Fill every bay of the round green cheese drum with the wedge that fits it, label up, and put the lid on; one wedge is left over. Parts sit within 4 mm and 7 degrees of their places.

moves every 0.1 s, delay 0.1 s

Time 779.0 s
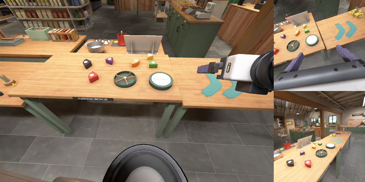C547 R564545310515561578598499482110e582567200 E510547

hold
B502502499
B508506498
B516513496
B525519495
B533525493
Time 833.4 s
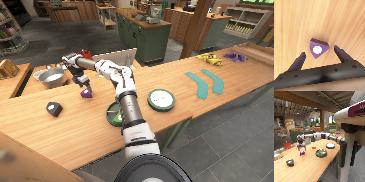C545 R412627380500600500582500443095e488565332 E521545

R501510500500499500500
R501519499
R501522499500499500500
R500518499500499500469
R500511500
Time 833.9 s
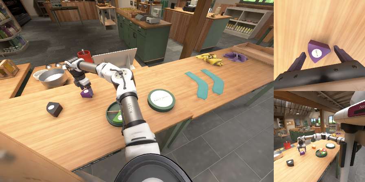C545 R412634379500600500583500444095e489568332 E521545

hold
hold
hold
hold
R500498500
R500489500
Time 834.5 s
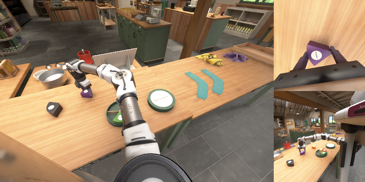C545 R412636380500600500583500444072e489570332 E521545

R501477499
R505463495500497501500
R512456490500493501500
R524464481501486502500
R536478471501479502500
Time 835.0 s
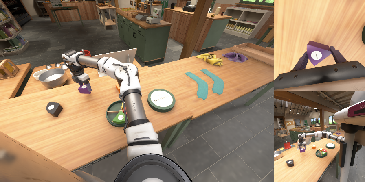C545 R416621377499600500587501450072e493562332 E521545

R543491465501475502500
R544496463500473503500
R544500462500473503500
R544500463500473503500e558505490
R544500462499473503500
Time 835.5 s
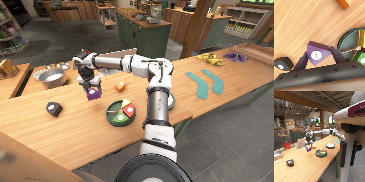C545 R438617358494600501600506494072e525556330 E521545

R544500462498473503500
R545500462498473502500
R543502463499474502500
R537508468499477502500
R530514475498482502500
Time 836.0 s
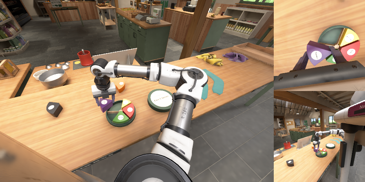C545 R458617340490599497593511536072e552560321 E521545

R517517486498490501500
R506517495499496500500
R500511499
hold
hold
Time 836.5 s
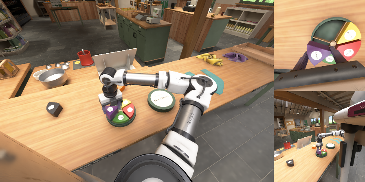C545 R466625333489599493585513551072e561566316 E521545

R500499500
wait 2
R501500501
R501503501
R501505502499499500500
R501505502
R501505501
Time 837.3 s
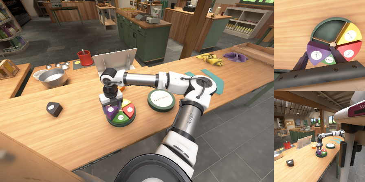C545 R466626333489599492584514552072e561566317 E521545

R500505500
R500505500
R501505500
R501504500
R502503501
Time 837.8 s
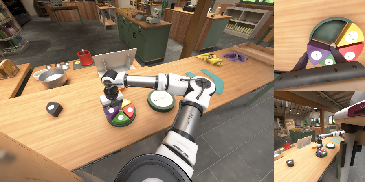C545 R467629334489599492584514552072e561568317 E521545

R503501502
R502501502501500498500
R500501500502500496500
R498501499503500495500
R498502499504500495500
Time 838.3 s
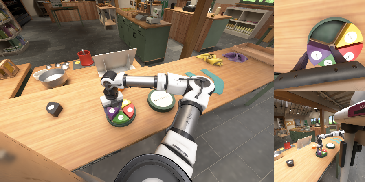C545 R467630334493600494585509552072e560567317 E521545

R498502499503500496500
R498503498503500496500
R498504498502500497500
R498505499501500498500
R499505500
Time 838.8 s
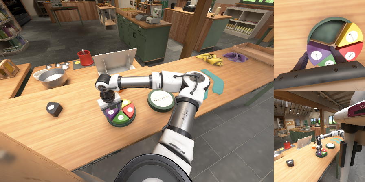C545 R466632333500600499585501552072e556564320 E521545

R499505500
R499506499
R499506499
R499505499
hold
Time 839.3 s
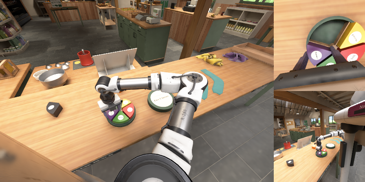C545 R466635333500600499585500552072e555565320 E521545

hold
hold
hold
hold
R500500500500500500500
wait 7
R500500500500500500514
R500500500500500500507
hold
hold
R500499500
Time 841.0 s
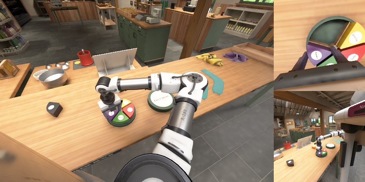C545 R466635333500600499585500552083e555565320 E521545

R500492500
R499483500499500500516
R490473501
R478467502500499500500
R464473504500498500500
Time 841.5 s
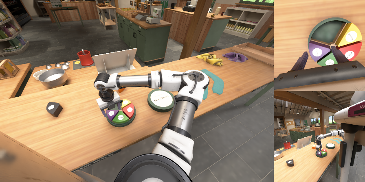C545 R465629334500600499585501552079e554562321 E521545

R452485505500498500500
R445495506500498500500
R443499506500497500500
R444500506500497501500
R444501506501497501500
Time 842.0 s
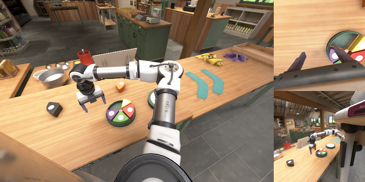C545 R441621337501600499583500556095e530558330 E521545

R444501507501497500500
R444501506
R444501506500498501500
R445501507501497501500
R445501507501497501500
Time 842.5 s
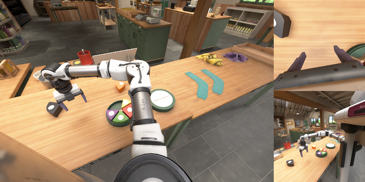C545 R411621340501600499581500559095e501560333 E521545

R444501507501497500500
R444502507
R445503506500498501500
R452506506500498501500
R459510505501498500500
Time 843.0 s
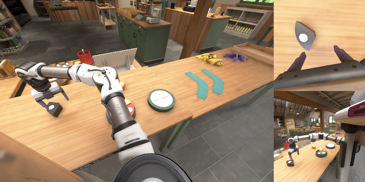C545 R385621343501600499578500562095e470563325 E521545

R472513504501498500500
R484514503
R495510503
hold
R500500501
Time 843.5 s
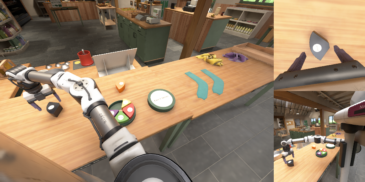C545 R369627345501600499576500565095e454568316 E521545

hold
hold
R499510502
R499519503
R499523502
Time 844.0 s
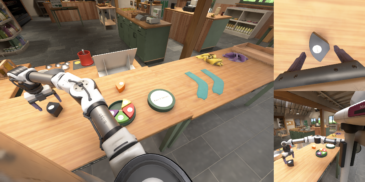C545 R369629346500600500576500565095e454569317 E521545

R500518501500501500468
R500510501
hold
R500501500
hold
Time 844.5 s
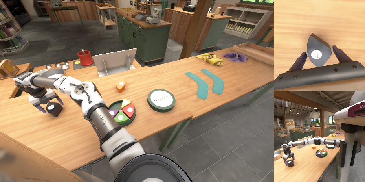C545 R369635347500600500577500564088e454573316 E521545

hold
R500499500
R500490500
R501479500
R505465500500502501500
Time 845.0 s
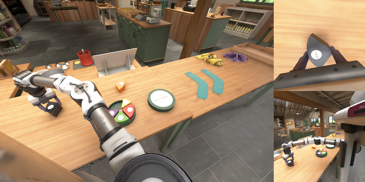C545 R369633346500600500577500564072e454572316 E521545

R512457500500505501500
R527462500499512501500
R542475501499518502500
R552488502499522502500
R554495501498523502500e564495524
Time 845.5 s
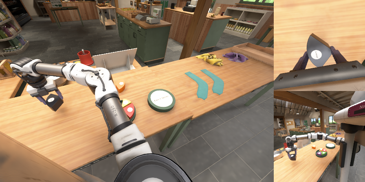C545 R382617347498600500588502548072e468562324 E521545

R555498500498524503500
R555499501498524503500
R555499501499524503500
R554500501499524503500
R555500501500524502500
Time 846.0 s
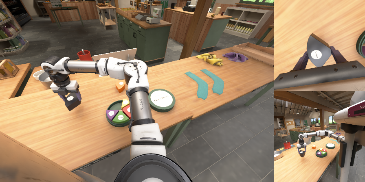C545 R411616346492600500599508507072e501559332 E521545

R556499502500524502500
R555499502500524503500
R555499502500524503500
R555499502500524503500
R555499502501524502500
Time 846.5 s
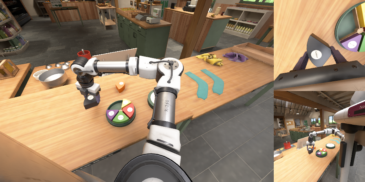C545 R439616347488599505592513464072e532555328 E521545

R555500502501524502500
R553502502501523502500
R545507501501519502500
R534513501501514501500
R519516501501508500500
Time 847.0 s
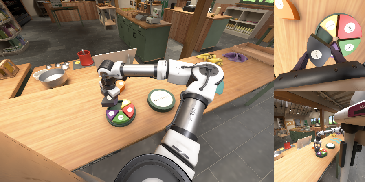C545 R465619348487598512571517432072e557552315 E521545

R507516501e506510499
R500509500e501508502
Re500503501
hold
hold
hold
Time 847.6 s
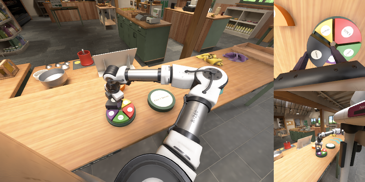C545 R469624348488598513568518429072e561555313 E521545

R501501500500500501500
R502503500500501501500
R502504500499501502500
R501504501
R501505501
R501505500
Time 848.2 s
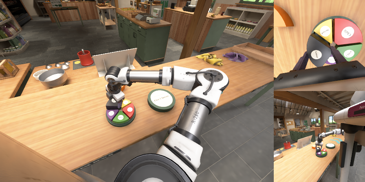C545 R469625348486598512567518428072e563557313 E521545

R500505499
R500504499
R501504499
R502503498
R502501498500500499500
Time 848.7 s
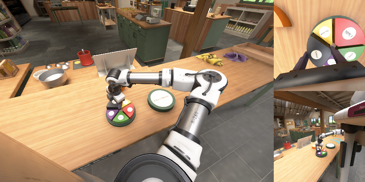C545 R469628348486598512567518428072e563558313 E521545

R502500498498500498500
R500501500496500496500
R499502501495500495500
R498503502495500494500
R498503502495500495500
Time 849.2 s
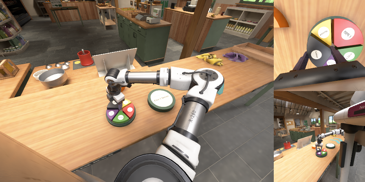C545 R470629347491599508568512427072e560557315 E521545

R498503502495500496500
R498503502496500497500
R498504501498500498500
R499505500499500499500
R500505501
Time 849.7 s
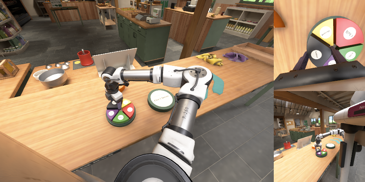C545 R469632348498600500568501427072e554558319 E521545

R500505501
R499505500
R499505500
hold
hold
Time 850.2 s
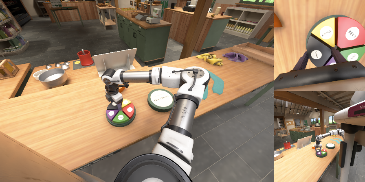C545 R469634349499600499568500427072e554559320 E521545

hold
R500502500
hold
hold
R500499500500500500500
hold
hold
hold
R500500500500500500514
R500500500500500500507
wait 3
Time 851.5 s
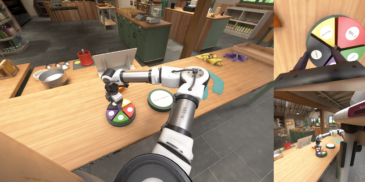C545 R469634348499600499568500427072e553559320 E521545

hold
R500498500
R500491500
R500482500
R500473500
R500469500
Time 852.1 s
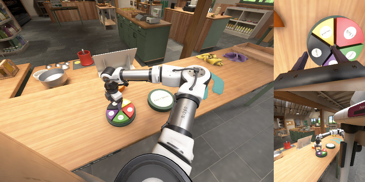C545 R469631348499600499568500427079e554557319 E521545

R500473500
R500482500
R500491500
hold
R500500500
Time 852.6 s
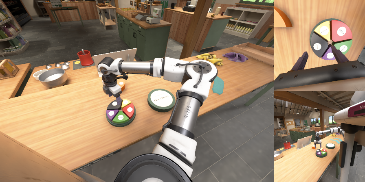C545 R469619349499600499568500427079e554551318 E521545

hold
B499499499
B495495496
B488486491
B479477484
B472470479
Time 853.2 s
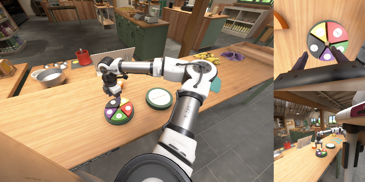C545 R469619348499600499568500427079e553551319 E521545

B467466476
B466464475
B467465475
B471468477
B476475482
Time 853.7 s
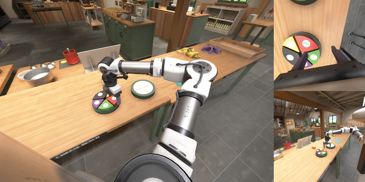C545 R469619349499600499568500427079e551551321 E521545

B484483488
R499501501500500500500
hold
hold
hold
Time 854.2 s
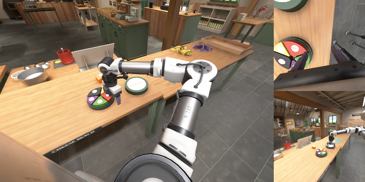C545 R469619348499600499568501427079e554551317 E521545

hold
hold
hold
hold
hold
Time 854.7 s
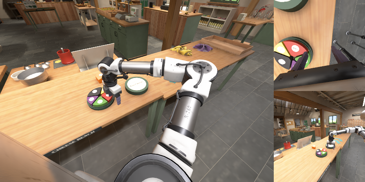C545 R469619349499600499568500427079e554551317 E521545

R505500510502498497531
R511501522505495495500
R518502536509492492500
R523502546512489490500
R526502553514488488500
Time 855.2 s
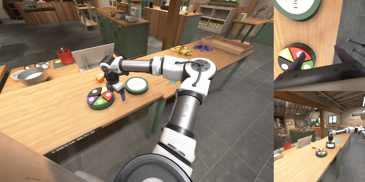C545 R474620359507599509574501433105e552550318 E521545

R527501556515487488500
R527500557516487489500
R527500557517487490500
R526501557518487491500
R526501557518487491500
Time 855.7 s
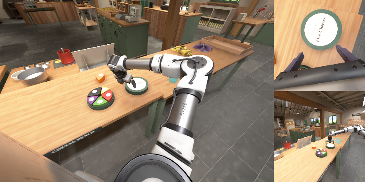C545 R488621388520590538588500452110e550548318 E521545

R526500557518487492500
R525500557518487493500
R524501557519487494500
R523504555519487495500
R520509547516489497500
